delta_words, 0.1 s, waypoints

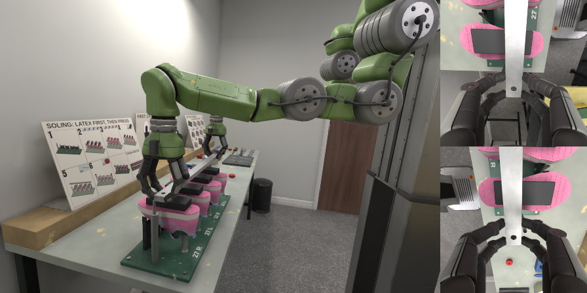R -15 208 900, 0 100 0, -97 -1 25, 22, tips 19 -19 146, 18 19 146, -18 19 146, -18 -19 146. L -126 207 461, 0 100 0, 97 0 -25, 22, tips 18 19 146, 18 -19 146, -18 -19 145, -18 19 146. Base. Camera 1219, 1 18 98, 100 -5 0

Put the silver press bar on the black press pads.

R up 1 ccw 1 close 15t500521490i500471485m500470485r500530485 L up 1 tipaway 0 close 15t500479491i500532485m500530486r500469485 B500500500
